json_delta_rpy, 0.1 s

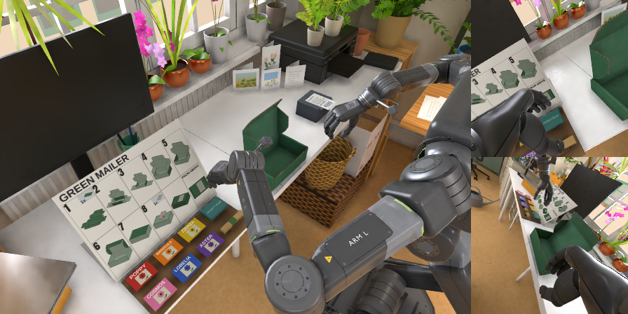R 352 -126 875, 11 13 -99, 64 75 17, 31, tips 15 24 124, 21 70 126, 3 70 125, -13 71 122, -28 72 109. L 481 299 886, -3 -19 -98, -100 0 3, 72, tips 15 -4 125, 21 -90 125, 4 -90 125, -13 -91 122, -27 -93 108. Base. Camera 52 760 1609, 48 -54 -69, -76 -65 -2

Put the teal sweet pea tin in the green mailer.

{"right": {"grip": 0.33}, "left": {"position": {"x": -3.1, "y": 5.2, "z": 0.4}, "rotation": {"roll": 2.0, "pitch": -0.3, "yaw": 0.0}, "grip": 0.76}}
